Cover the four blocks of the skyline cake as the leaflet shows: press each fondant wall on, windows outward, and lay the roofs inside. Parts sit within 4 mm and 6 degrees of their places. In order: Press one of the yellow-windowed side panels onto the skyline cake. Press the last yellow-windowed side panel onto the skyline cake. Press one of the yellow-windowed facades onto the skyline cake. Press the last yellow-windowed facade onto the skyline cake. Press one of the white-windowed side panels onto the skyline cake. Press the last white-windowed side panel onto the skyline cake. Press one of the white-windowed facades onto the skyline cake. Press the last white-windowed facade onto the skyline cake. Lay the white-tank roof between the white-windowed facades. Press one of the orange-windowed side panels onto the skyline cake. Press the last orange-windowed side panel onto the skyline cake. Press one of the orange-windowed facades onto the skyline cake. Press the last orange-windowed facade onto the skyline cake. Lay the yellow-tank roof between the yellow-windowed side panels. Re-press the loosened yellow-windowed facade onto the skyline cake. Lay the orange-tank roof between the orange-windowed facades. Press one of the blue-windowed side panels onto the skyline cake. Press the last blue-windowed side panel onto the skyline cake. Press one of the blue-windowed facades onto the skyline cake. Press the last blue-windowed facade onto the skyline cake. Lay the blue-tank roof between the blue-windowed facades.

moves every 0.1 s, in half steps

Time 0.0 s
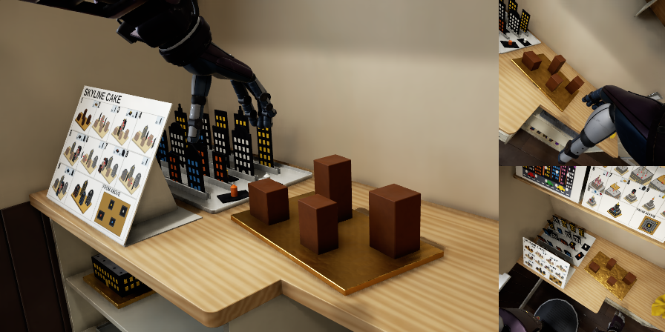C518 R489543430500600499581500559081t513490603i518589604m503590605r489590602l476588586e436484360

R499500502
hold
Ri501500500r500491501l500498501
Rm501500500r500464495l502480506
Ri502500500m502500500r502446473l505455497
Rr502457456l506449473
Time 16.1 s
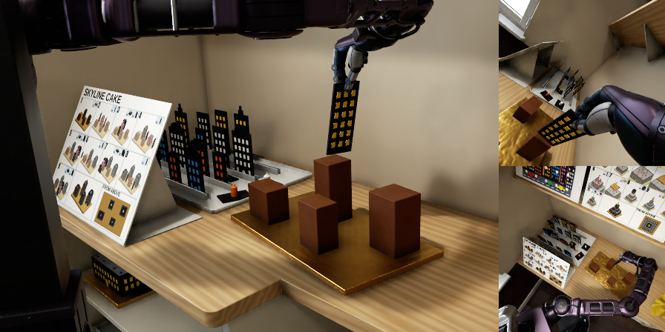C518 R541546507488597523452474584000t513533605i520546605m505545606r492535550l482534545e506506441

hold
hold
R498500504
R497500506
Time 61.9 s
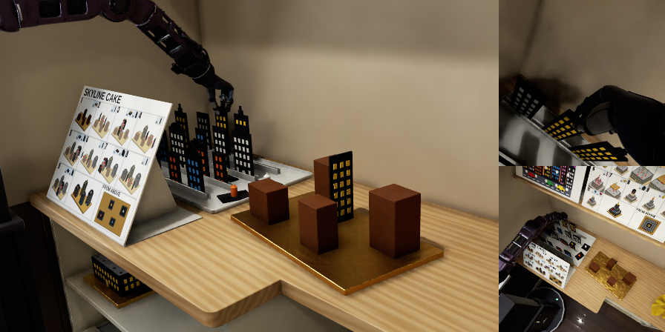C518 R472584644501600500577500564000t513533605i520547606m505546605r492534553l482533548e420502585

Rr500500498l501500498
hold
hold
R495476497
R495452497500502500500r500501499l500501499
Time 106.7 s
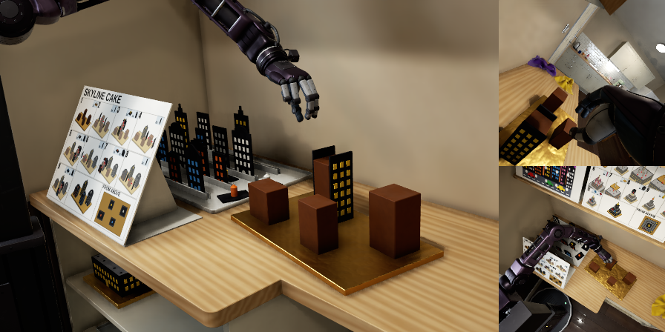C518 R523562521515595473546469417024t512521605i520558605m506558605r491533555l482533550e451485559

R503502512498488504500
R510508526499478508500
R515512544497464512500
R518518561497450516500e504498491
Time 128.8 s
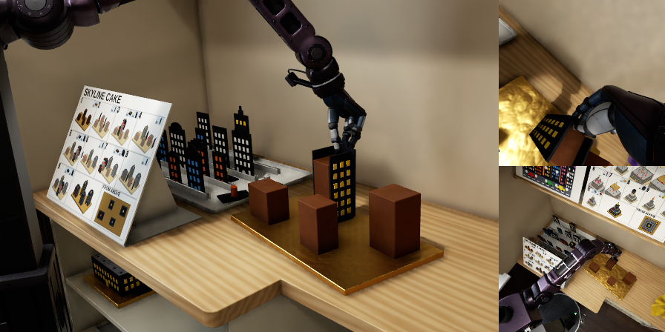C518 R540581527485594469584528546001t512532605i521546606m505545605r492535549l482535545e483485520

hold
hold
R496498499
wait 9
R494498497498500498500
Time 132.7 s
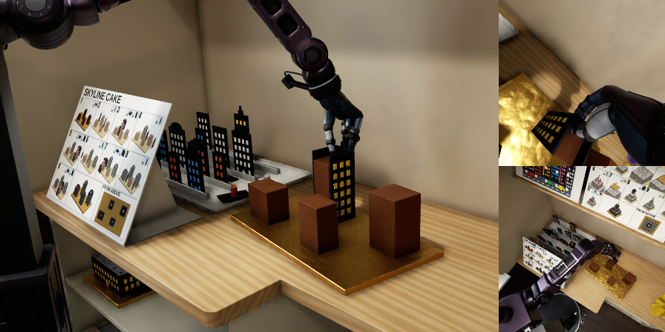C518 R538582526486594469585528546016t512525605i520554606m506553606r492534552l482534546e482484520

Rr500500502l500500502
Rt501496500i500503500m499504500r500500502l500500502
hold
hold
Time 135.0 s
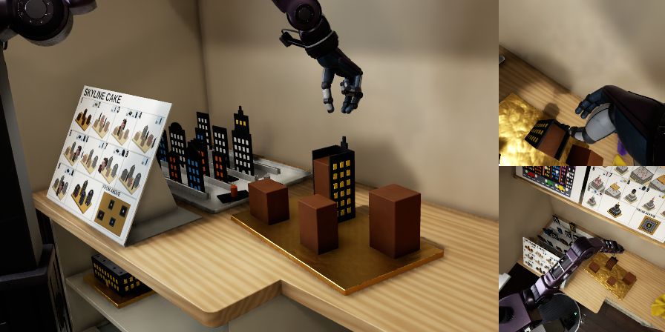C518 R539560527489597480590518540022t513522605i519556606m505557606r492534556l482533550e477467515

R529498532519516487500
R539500540519516487500
R545500545516516489500
R543498542514514488500
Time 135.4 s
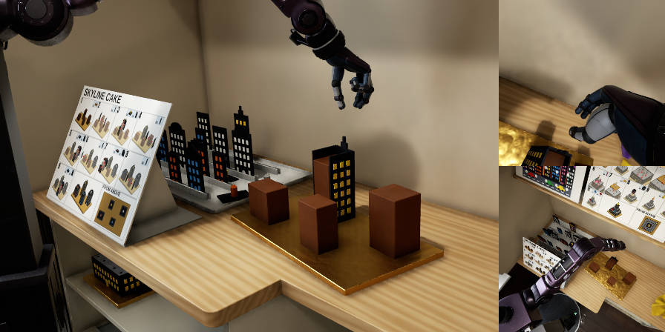C518 R547560535497600494595505530022t513522605i519556606m505557606r492534556l482533550e479471516

R528498527510508492500e504528521
R510498512e502516511
R500498502
hold
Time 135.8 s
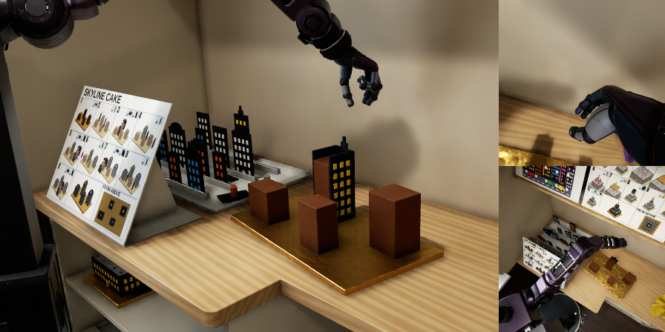C518 R551560539500600499596500527022t513522605i519556606m505557606r492534556l482533550e479474519

hold
B502501504
B507502515
B514504530
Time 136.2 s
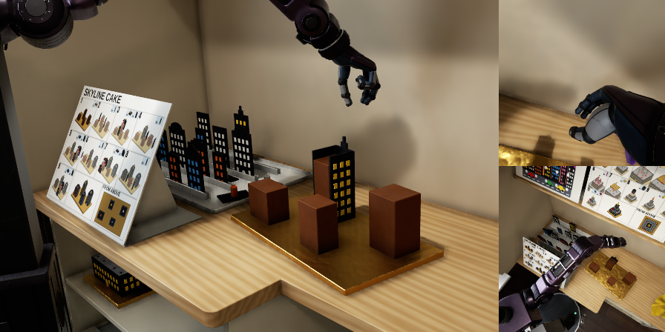C518 R549560542500600499596500529022t513522605i519556606m505557606r492534556l482533550e477474521

B521506545
B527508558
B530510566
B532511572
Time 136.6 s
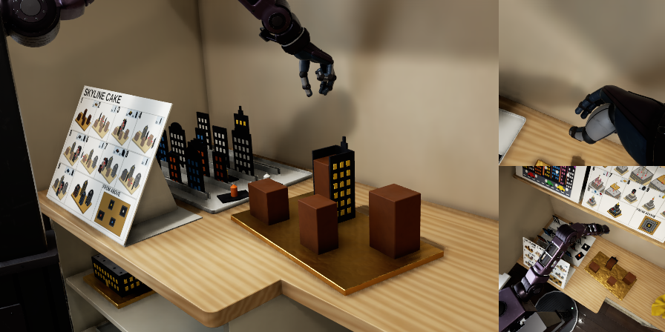C518 R529560578500600499590500544022t513522605i519556606m505557606r492534556l482533550e461474546

B532511571
B530510566
B526508558
B521506546
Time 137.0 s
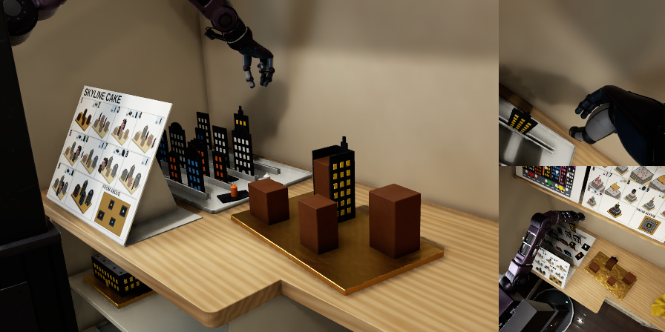C518 R496560617501600498580500560022t513522605i519556606m505557606r492534556l482533550e437474572

B515504532
B507502515
hold
hold
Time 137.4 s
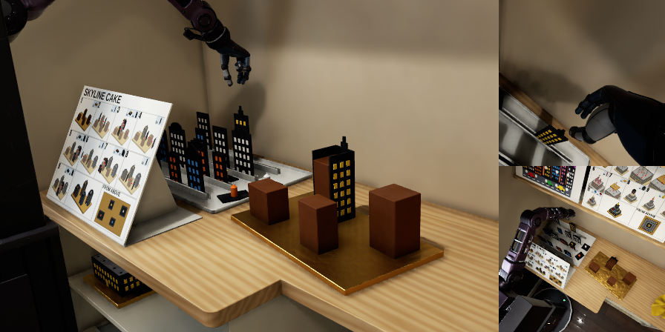C518 R485560627501600498576500565022t513522605i519556606m505557606r492534556l482533550e429474579

hold
hold
hold
hold
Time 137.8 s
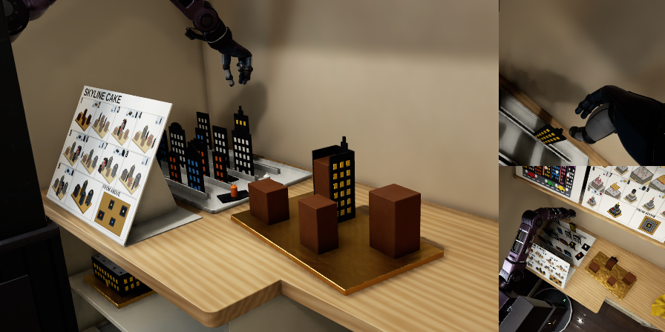C518 R486560627501600499576500565022t513522605i519556606m505557606r492534556l482533550e429474579

hold
hold
R498524496
R499548494
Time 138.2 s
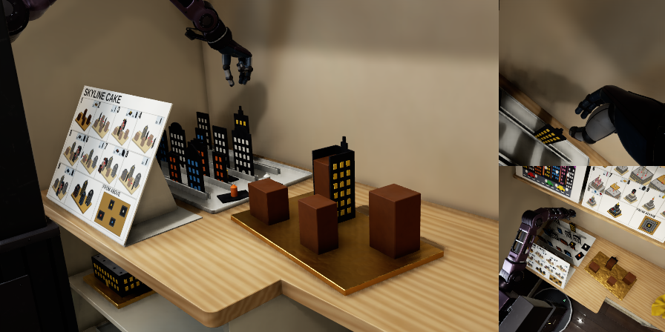C518 R486561626501600499576500565022t513522605i519556606m505557606r492534556l482533550e429475579

R501572496500502500500
R500580497
R497578498
R498566499
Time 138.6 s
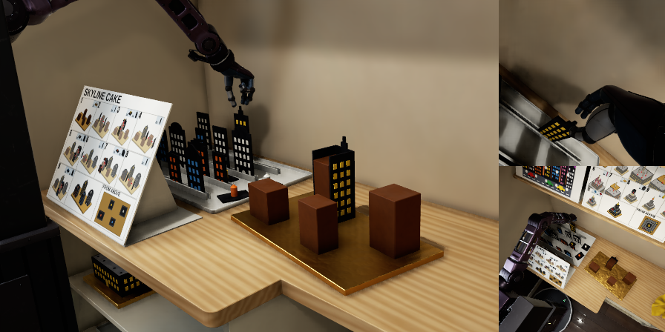C518 R486574626500600499577501564022t513522605i519556606m505557606r492534556l482533550e434485579

R498550499
R498536499
R497518500
hold
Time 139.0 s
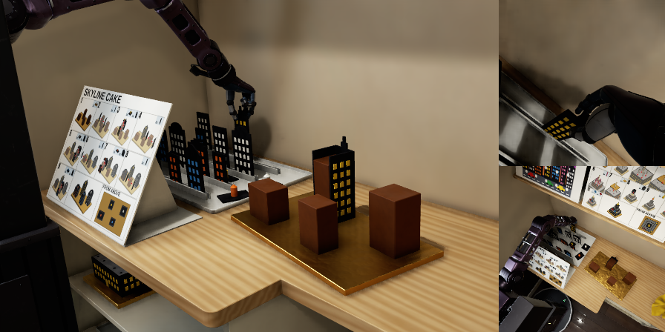C518 R486584626500600498577501564022t513522605i519556606m505557606r492534556l482533550e436492579

hold
hold
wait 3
Rt500506500i500493500m500494500
hold
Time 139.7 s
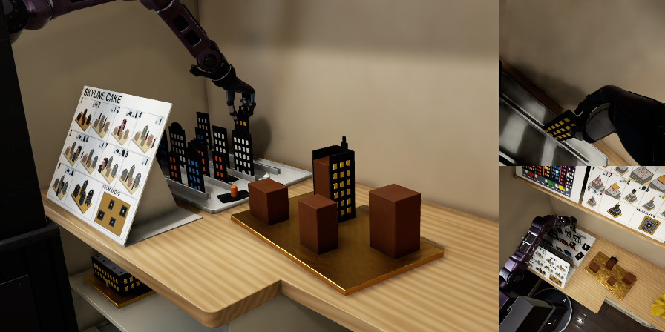C518 R486584626500600499577500564016t513524605i520553606m505554606r492534556l482533550e436492579

Ri500493499m500494499
Rt500505499i500493499m500494499
Rt500505500i500494500m500494500
Rt500505500i500495500
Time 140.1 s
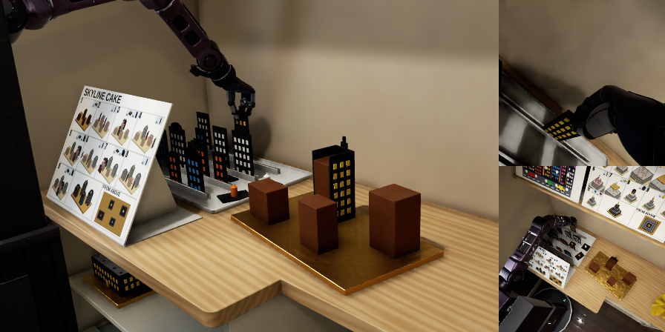C518 R486584626500600499577500564004t513530604i520546606m505547605r492534556l482533550e436492579

Rt500504500i500496500m500495500
Rt500502499i500497499m500499499
Rt500506497i499496498m500498498r500500498l501500498
Ri499496498
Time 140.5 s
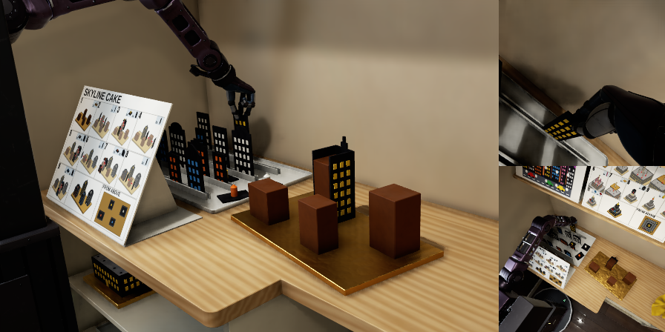C518 R486584626500600499577500564001t513530605i520542606m505544604r492534555l482533549e436492579

Rt501510497i499497499m500497499r500500497
Rt501509498i500498499l500500498
Rr500500498l500500498
hold
Rr500500498l500501498
R498496496
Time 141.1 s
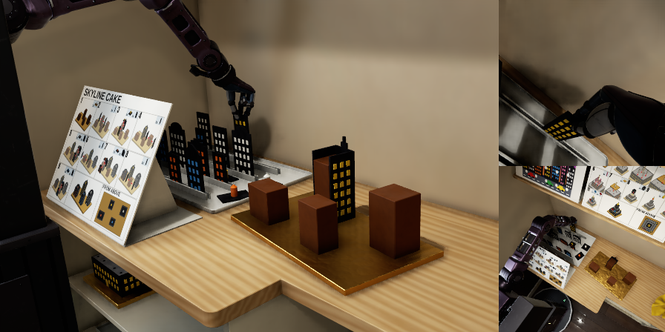C518 R486584626500600499577500564000t513530605i520542605m505544605r492534551l482534546e436492579

R498476496
R498452496503498500500r500501499
R498422496505498496500
R497404493506496495500
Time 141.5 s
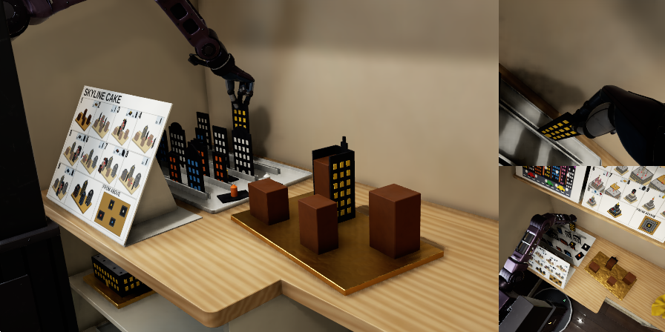C518 R486574626502600501576498565000t512530605i520542605m505544605r492535550l482534545e436485577

R497390493509494491500
R497386493511494488500
R498392496511494488500
R497402498511494488500
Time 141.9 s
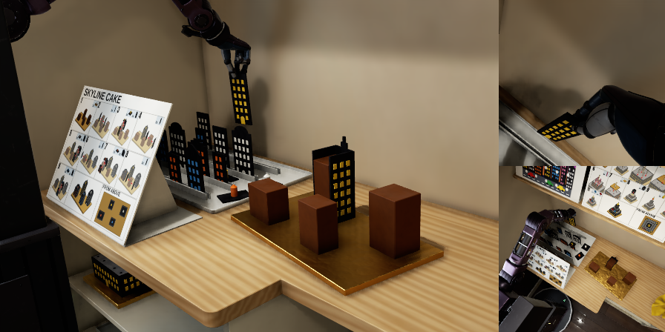C518 R487556625508599507574489567000t512530605i520542605m505544605r492535550l482534545e434469569

R498420496508494489500
R499442492510494490500
R500466486511492488500
R503486482512492489500e536504442
